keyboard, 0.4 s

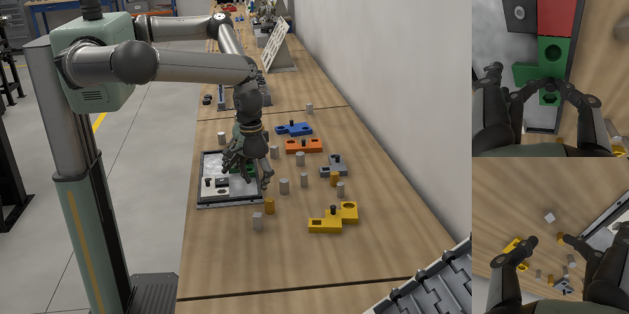R -3 619 1151, 0 100 1, -69 0 73, 40, tips 0 -30 145, 23 102 129, 0 28 146, -23 99 133. L -29 724 1517, -4 100 0, 100 4 1, 8, tips 0 15 144, 23 -80 144, 0 -11 146, -23 -80 144. Base. Camera 772, -4 42 90, 100 9 0

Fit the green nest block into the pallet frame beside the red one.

L> f1 w2 x8
